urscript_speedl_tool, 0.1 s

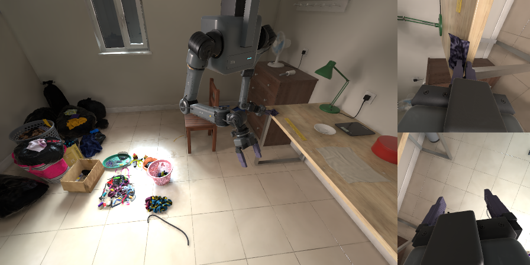R 250 595 575, 34 82 -46, -81 0 -59, 94. L 648 802 1370, 92 36 14, -35 93 -5, 10. Base. Camera 1607, 0 60 80, 100 0 0

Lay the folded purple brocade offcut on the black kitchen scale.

speedl(in_tool([0.000, 0.000, 0.000, 0.00, 0.00, 0.00]), a=5) # right
rq_move(0) # right
speedl(in_tool([0.004, -0.002, 0.004, 0.00, 0.00, 0.00]), a=5) # left
rq_move(242) # left
set_base([0.000, 0.000, 0.00])
